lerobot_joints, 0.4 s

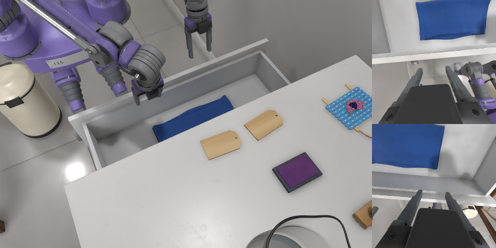R joints -34 34 112 4 96 34, 358 151 709, -32 0 -95, 0 -100 0, 60. L joints 39 4 134 12 76 -40, 246 395 698, 12 0 -99, 0 -100 0, 60. Torso joints 155. Camera 908 40 1435, -48 20 -85, 44 90 -4
{"right_j1.pos": -34.0, "right_j2.pos": 34.5, "right_j3.pos": 112.0, "right_j4.pos": 4.0, "right_j5.pos": 96.4, "right_j6.pos": 34.3, "right_grip.pos": 75, "left_j1.pos": 38.5, "left_j2.pos": 3.8, "left_j3.pos": 134.2, "left_j4.pos": 11.7, "left_j5.pos": 75.6, "left_j6.pos": -40.0, "left_grip.pos": 76, "t1.pos": 155.0}

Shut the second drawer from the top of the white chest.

{"right_j1.pos": -34.0, "right_j2.pos": 34.5, "right_j3.pos": 111.9, "right_j4.pos": 4.0, "right_j5.pos": 96.4, "right_j6.pos": 34.3, "right_grip.pos": 75, "left_j1.pos": 38.9, "left_j2.pos": 11.5, "left_j3.pos": 146.6, "left_j4.pos": 15.0, "left_j5.pos": 72.1, "left_j6.pos": -41.3, "left_grip.pos": 76, "t1.pos": 155.0}
